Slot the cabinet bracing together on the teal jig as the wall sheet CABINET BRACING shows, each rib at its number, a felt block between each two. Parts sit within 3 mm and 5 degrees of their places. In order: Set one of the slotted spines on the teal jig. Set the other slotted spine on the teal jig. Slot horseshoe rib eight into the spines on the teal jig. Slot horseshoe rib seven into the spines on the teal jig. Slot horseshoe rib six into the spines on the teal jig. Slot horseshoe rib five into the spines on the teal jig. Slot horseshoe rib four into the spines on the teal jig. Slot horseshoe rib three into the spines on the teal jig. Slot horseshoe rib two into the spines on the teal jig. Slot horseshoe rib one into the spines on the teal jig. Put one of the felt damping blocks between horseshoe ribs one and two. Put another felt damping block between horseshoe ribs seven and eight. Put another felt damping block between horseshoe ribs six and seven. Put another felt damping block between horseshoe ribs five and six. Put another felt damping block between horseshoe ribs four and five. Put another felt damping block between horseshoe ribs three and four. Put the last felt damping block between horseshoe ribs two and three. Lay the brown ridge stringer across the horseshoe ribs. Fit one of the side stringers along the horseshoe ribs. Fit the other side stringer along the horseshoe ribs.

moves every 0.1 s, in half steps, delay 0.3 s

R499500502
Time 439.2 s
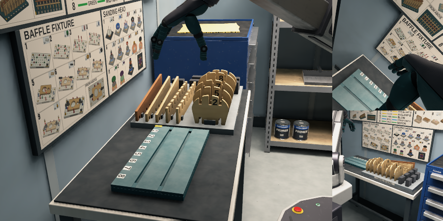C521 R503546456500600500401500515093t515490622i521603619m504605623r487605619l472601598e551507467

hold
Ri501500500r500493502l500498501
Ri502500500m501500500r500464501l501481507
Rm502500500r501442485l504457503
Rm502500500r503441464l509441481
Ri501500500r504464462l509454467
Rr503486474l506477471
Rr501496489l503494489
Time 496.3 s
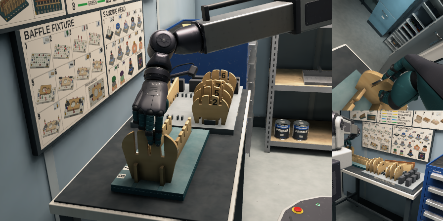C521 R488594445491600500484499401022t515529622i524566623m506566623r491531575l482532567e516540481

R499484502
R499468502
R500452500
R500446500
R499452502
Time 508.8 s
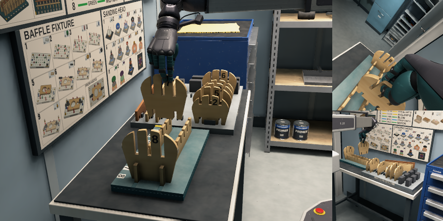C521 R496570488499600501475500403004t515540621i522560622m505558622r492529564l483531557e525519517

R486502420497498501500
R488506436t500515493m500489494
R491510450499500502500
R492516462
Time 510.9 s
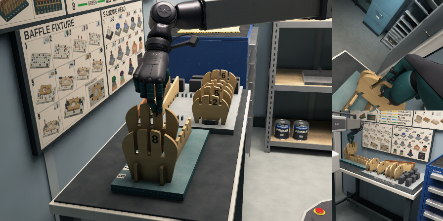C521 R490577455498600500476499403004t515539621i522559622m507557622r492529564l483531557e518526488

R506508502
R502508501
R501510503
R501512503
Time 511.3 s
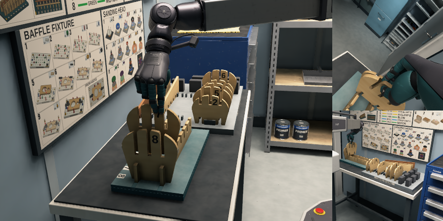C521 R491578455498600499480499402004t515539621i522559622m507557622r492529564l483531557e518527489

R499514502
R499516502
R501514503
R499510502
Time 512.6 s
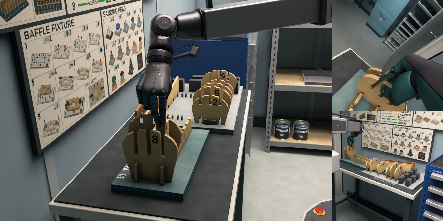C521 R491585455498600499480499402004t515539621i522559622m507557622r492529564l483531557e518533489

R499506502
R499506502
R501504503
R501502503
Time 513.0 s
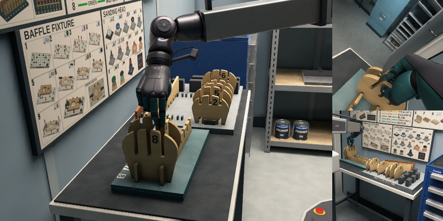C521 R491587454498600499480499402004t515539621i522559622m507557622r492529564l483531557e518534488

R501502503
R499500502
hold
hold
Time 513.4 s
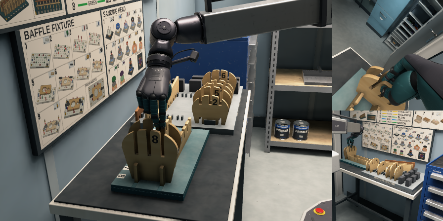C521 R491588454498600499480499402004t515539621i522559622m507557622r492529564l483531557e518535489

R499502502
R499508502
R499512502
R501512503
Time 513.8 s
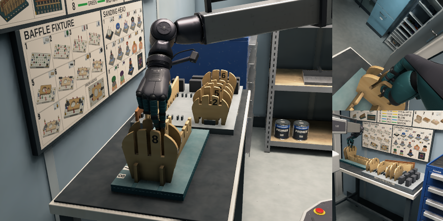C521 R491588454498600499480499402004t515539621i522559622m507557622r492529564l483531557e518536489

R501510503
R501510503
R499510502
R499508502
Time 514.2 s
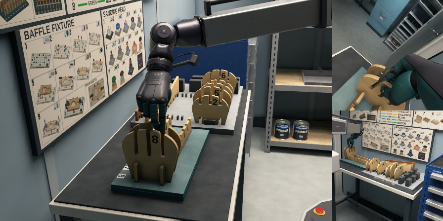C521 R491591454498600499480499402004t515539621i522559622m507557622r492529564l483531557e518538489

Rt500515494i500493498
hold
hold
R499504502501500498500t500508497i499497499m499495498
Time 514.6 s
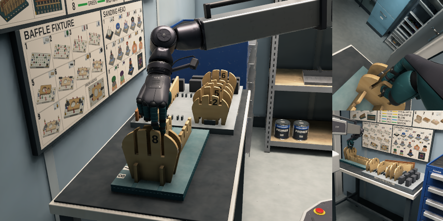C521 R491592455498600499480499402004t515539621i523559622m507557622r492529564l483531557e518539489

Rt500501500i499500500m500501500r500500499
Rt500499500i500501500r500500499
Rr499500500
Rt500499499i500501500m500501499r499500500
Rm500501500r500500499
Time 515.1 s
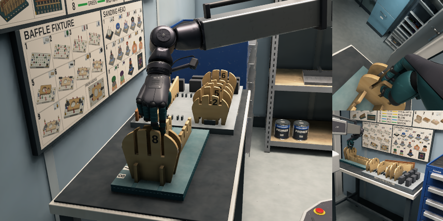C521 R491592455499600499480499402006t515538622i522560622m507559622r492529564l483531557e518540488

Rt500497500i500504501m500504500r500500499
Rt500497500i500503500
Ri500501500
Rt500498500i500499500r500500501l500500501
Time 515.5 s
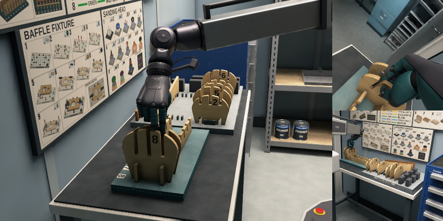C521 R491593455499600499480499402010t515536621i523562623m507560622r492529565l483531557e518540488

hold
hold
R502488501l500500501
R502474501
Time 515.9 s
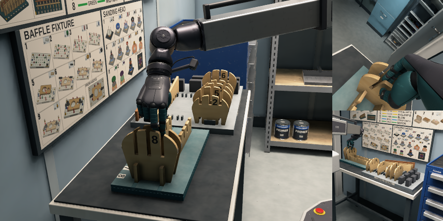C521 R491593455499600499480499402015t515533621i523563623m507563622r492529566l483531557e518540488

R503460503t500499501r500500503l500499505
R506452511i501501500m499501501r500500505l500500504
R513458536t500499500r499502509l500501508
R523472559t500499500l500501507
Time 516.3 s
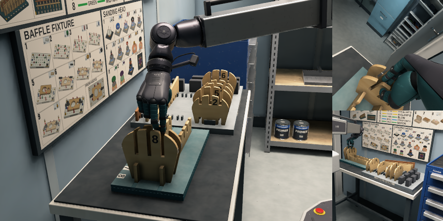C521 R491588455499600499480499402015t515533621i523562623m507563622r492529567l483531559e518535489

R532486579i500501500r499502506l500502507
R539498588500502500500i500501500l500501502
R542504591l500501502
R544504592l500500502
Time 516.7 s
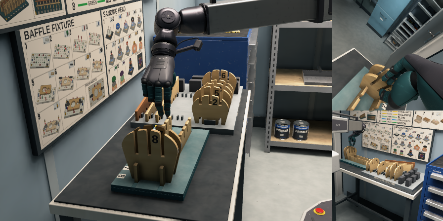C521 R496581466498600499480499402017t515531622i524563623m506564623r491531576l482532568e523530499

R542502591501502498500
R540500591
R539496592
R539496592501500498500t500499500i500501500m500501500
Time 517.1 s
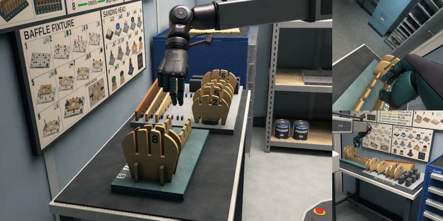C521 R506582486498600499478499402018t515531622i524564623m506564623r491531578l482532570e534530516

R539498592
R537502592501502498500
R538502590
R541500589
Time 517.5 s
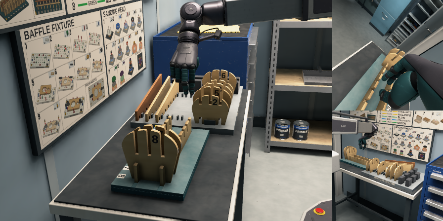C521 R514582506498600499478499403019t514531622i524564623m506565623r491531578l482532570e543530534

R541498589
R539498588
R540500586501502498500
R541504587
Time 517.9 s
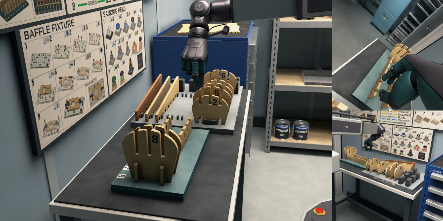C521 R523582526498600499477499403020t514530622i524565623m506565623r491531578l482532570e551530550

R541504589
R537504592503502499500
R535504591
R537502594
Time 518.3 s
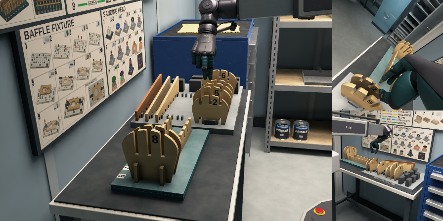C521 R533582545499600499476498403020t514530622i524565623m506565623r491531578l482532570e560530566

R537498592502500496500
R540496591t501499500i500501500
R540502584501502498500
R538506579
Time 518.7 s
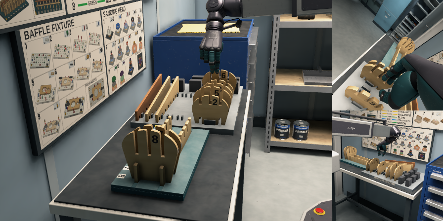C521 R541582566499600499475499403020t514530622i524565623m506565623r491531578l482532570e567530583

R531510570
R521512563
R515514552
R512516540
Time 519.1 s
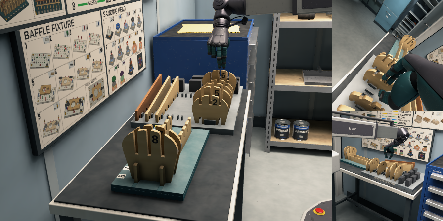C521 R550583583500600499474499404021t515529622i524566623m506565623r491531578l482532570e574531598

R506514526
R503508519
R501504509
hold
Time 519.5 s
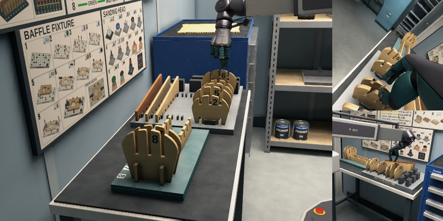C521 R552586592500600499474499404021t515529622i524566623m506565623r491531578l482532570e576533606

hold
hold
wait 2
R498502499
hold
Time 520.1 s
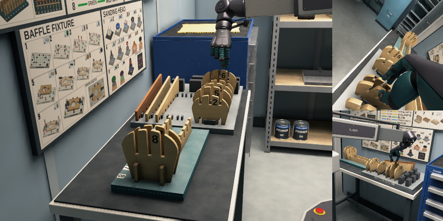C521 R553587593500600500474500404021t515529622i524566623m506565623r491531578l482532570e576534606

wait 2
R497504503
R494510504
R494518504
R496522505502498501500
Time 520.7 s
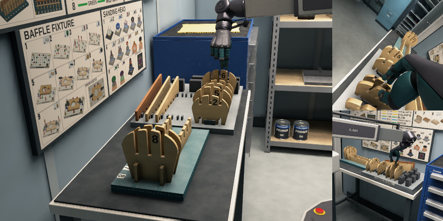C521 R552587593500600500474500404021t515529622i524566623m506565623r491531578l482532570e576534607

R497522503
R497518501
R497514501
R497510501
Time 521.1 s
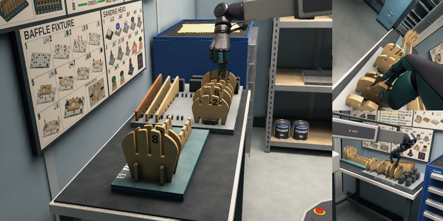C521 R552592594500600500475500403021t515529622i524566623m506565623r491531578l482532570e575538607

hold
hold
hold
Rt500504500i500495499m500496500
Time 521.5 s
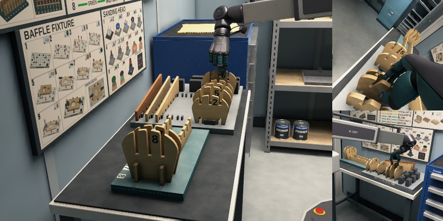C521 R551594594500600501475500403021t515529622i524566623m506565623r491531578l482532570e574540607

Rt500505500i500494499m500495500
Rt500505500m500495500
Rt500504500m500495500
Rt500504500i500499500m500495500
Rt500504500m500495500
Rt500499500i500499500m500500499
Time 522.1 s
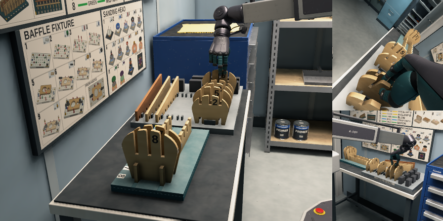C521 R551594594500600501475500403011t515534622i524560622m506560623r491531578l482532570e574540607

Ri500497499m500500499
Ri500496499
hold
Ri500502501
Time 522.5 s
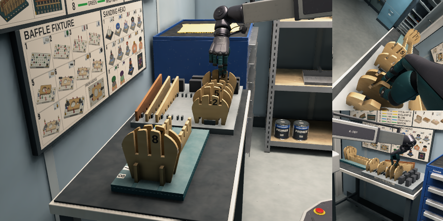C521 R551594594500600501475500403008t515535622i524559622m506558623r491531578l482532570e574540607

Rt500509497i499504501m500497499r500500499
Rt501518494i499498500m499492497r500499496l501500497
Rt502522491i499492498m499488495l501499496
Rm499487494r500499496l502499496
Ri499492498m499486494r500499496l501499496
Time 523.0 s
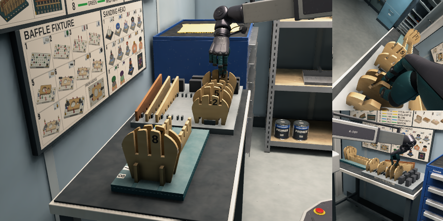C521 R551594594500600501475500403005t515538621i523559622m506558623r491531578l482532569e574540607

Rr500499496l501499496
R498498499r500499496l501499496
R498492499r500499496l501500496
R500482500t503520491r500499496
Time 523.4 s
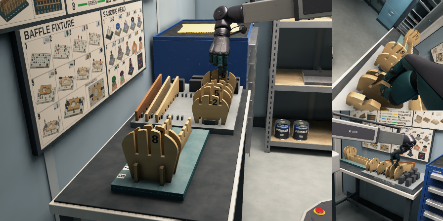C521 R551594594500600500475500403004t515538622i524557622m506557623r491530573l483531563e574540607

R500472500r500499496l500500498
R496462500m500487493r500500496l500500498
R488456502r500500496
R471456507
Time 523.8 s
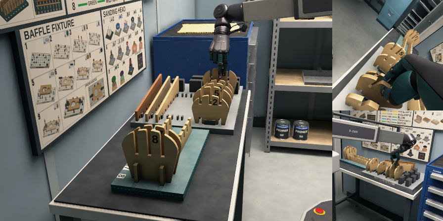C521 R551590594500600501475500403004t515538622i524557622m506557623r492528569l484530559e575536607

R446460514t501520491r500500497l500501500
R427466519
R412466524
R407468524
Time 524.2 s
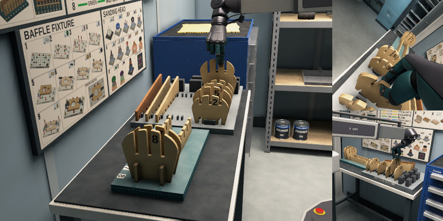C521 R545581596500600501475500403004t516538622i524557622m508556623r492528566l483531557e568529609

R406468523
R415472505
R437480475
R455488442
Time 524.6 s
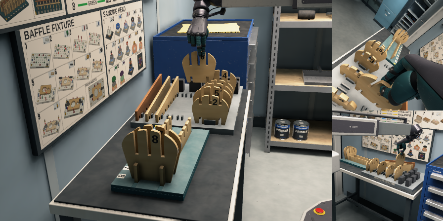C521 R525573601500600500475500403004t516538622i524557622m508556623r492528565l483531556e549522615

R471500414
R478504397
R480502398
R478498402
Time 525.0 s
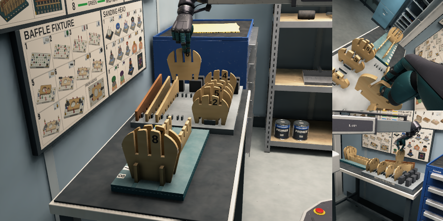C521 R514571589500600501475501403004t516538622i524557622m508556623r492528565l483531556e539520605

R478498404
R480500405
R481502401
R482498399
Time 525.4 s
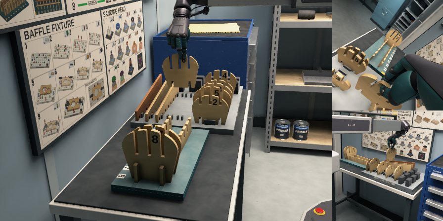C521 R509571567500600501475501403004t516538622i524557622m508556623r492528565l483531556e536520585

R483494402
R483494402i498494498m497486493r500500498
R481500405
R480504405
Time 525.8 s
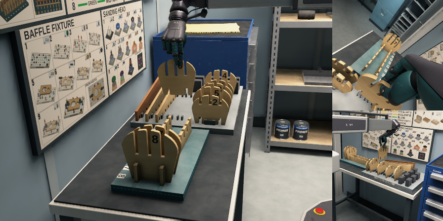C521 R505571544500600501475501403004t516538622i524557622m508556623r492528565l483531556e533520565

R482504403
R486500405
R488498406497500501500
R488498406497498501500
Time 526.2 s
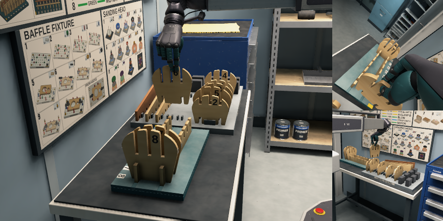C521 R501571522500600501475501403004t516538622i523558622m507556623r492528565l483531556e529520546

R487500403497498501500
R487500403497498503500
R487500403
R489498408
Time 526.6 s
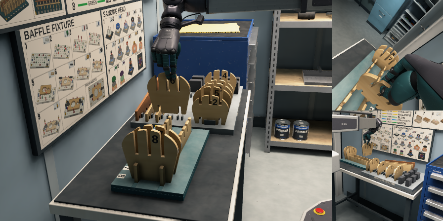C521 R498571500500600500475500403004t516538622i523558622m507556623r492528565l483531556e527521528

R489496419
R490500435497498501500
R492506447
R495514455
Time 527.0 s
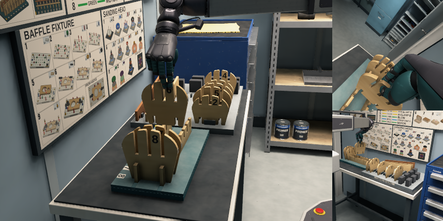C521 R496571480499600500476499403004t516538622i523558622m507556623r492528565l483531556e524521510

R494522463
R494524474
R494522482
R497516488t500519492
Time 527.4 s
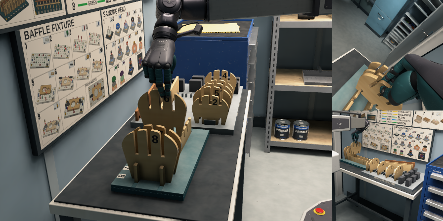C521 R494574469499600499477499403004t516538622i523558622m507556623r492528565l483531556e522524501

R497510492499500502500
R498504495
hold
hold
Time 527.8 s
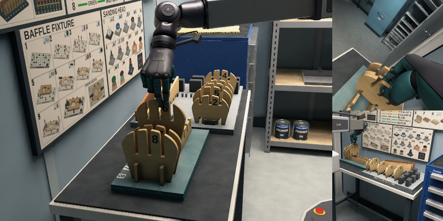C521 R493579465498600499477498403004t516538622i523558622m507555623r492528565l483531556e521527498

hold
hold
hold
R500498504
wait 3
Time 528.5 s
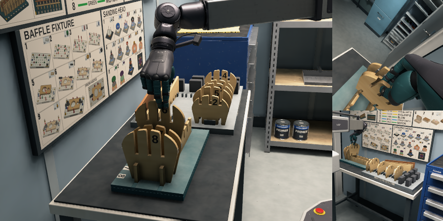C521 R493579465498600499477498403004t516538622i523558622m507555623r492528565l483531556e522527498

R498500499504490502500i500495498m498486492
R495500496507484503500
R495500496506488502500
R497502501t499519491m504489494
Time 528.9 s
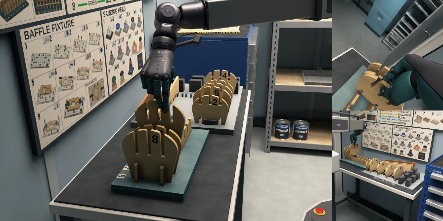C521 R493579465498600499478498402004t516538622i523558622m506555623r492528565l483531556e521527498

R499504502
R499506502t498517493i499491498m502491496
R499510502
R500512504
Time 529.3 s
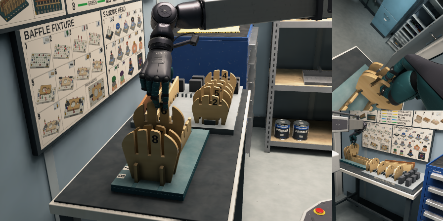C521 R492579464496600502485501401000t516540621i524559622m505552621r492528565l483531556e519527496

R500514504
R499516502t501517492i498491497m499495497
R497520501m499497498
R497522501
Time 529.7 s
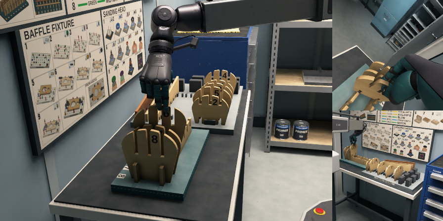C521 R493581464496600502485501401000t514541621i524558622m506549620r492528565l483531556e519529496

R497522503
R495522502t505519492i498492498
hold
R495520502
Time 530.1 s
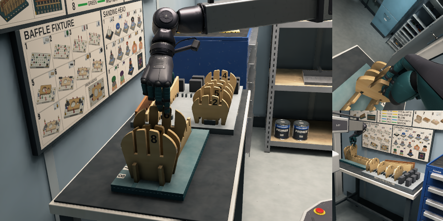C521 R493583464496600502485501401000t513541621i524557622m505547618r492528565l483531556e520531496

hold
hold
R499510502
R504500502
R502496501501504498500
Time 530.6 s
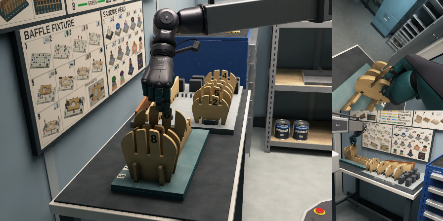C521 R493583464495600502485501401000t513540621i524557622m505546617r492528565l483531556e520531496

R501492503501508498500
R501488503501510498500
R499486502499510497500
R499486502498510499500m500496498
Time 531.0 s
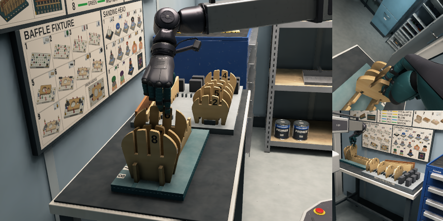C521 R494582464496600502482502402000t513541621i524558622m505547619r492528565l483531556e521529496

R498486504500508500500
hold
R501496503500502500500
hold
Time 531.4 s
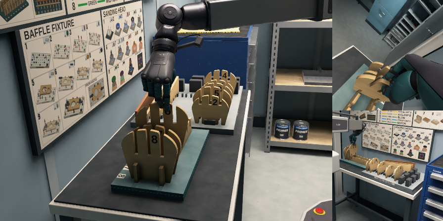C521 R494579464497600502476502403000t514541621i524558622m506548619r492528565l483531556e523527496

hold
R497500501500502500500
R497502503500504500500
R496502505500508500500
